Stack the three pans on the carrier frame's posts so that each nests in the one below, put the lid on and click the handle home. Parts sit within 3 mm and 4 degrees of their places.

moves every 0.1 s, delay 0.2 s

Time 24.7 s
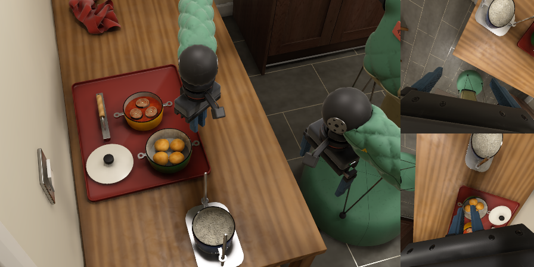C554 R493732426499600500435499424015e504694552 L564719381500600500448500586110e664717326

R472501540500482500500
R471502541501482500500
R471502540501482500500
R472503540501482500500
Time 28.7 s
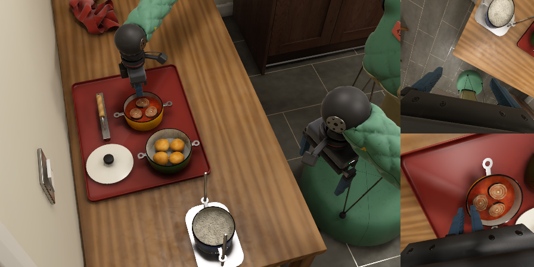C554 R449773488500600500527500404015e509715600 L564719382500600500448500586110e664717326

R501502500
R501501500
R502501500
R502501500
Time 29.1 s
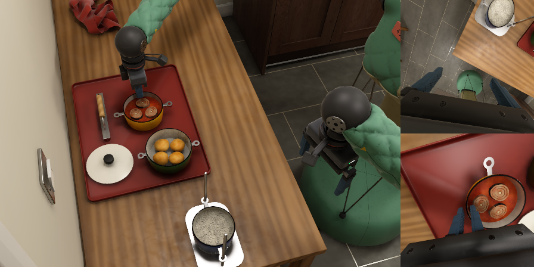C554 R449775488500600500527500404015e509716600 L564719381500600500448500586110e664717326

hold
R501499500
hold
hold
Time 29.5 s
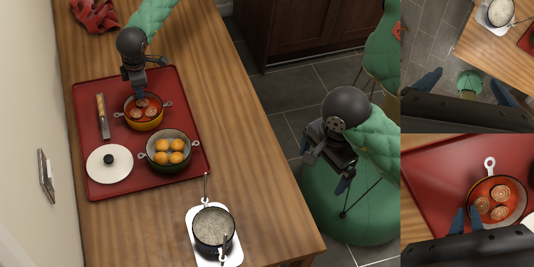C554 R449776488500600500527500404015e509717600 L564719381500600500448500586110e664717326

R501498499500500500485
hold
hold
hold
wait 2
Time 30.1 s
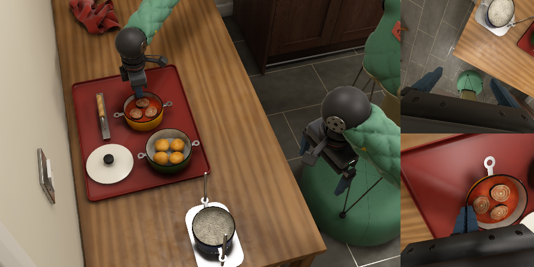C554 R449776488500600500527500404003e509717600 L564719381500600500448500586110e664717326

hold
R501497500
R501494500
R502491500
R502488500
R502486500
R502484500
